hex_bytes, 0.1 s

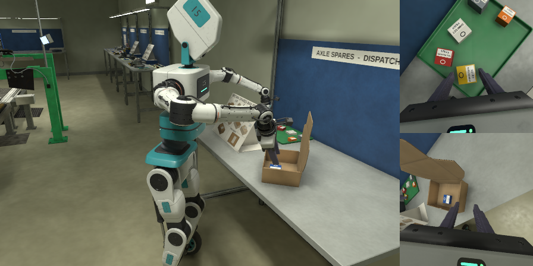R 322 515 1136, 37 84 40, -24 50 -83, 44. L 502 666 1977, 24 97 -10, -37 0 -93, 76. Base. Camera 700, 0 34 94, 100 0 0

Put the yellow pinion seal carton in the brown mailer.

800800800800800800A807F97FF82B7F97FD80170C800800800
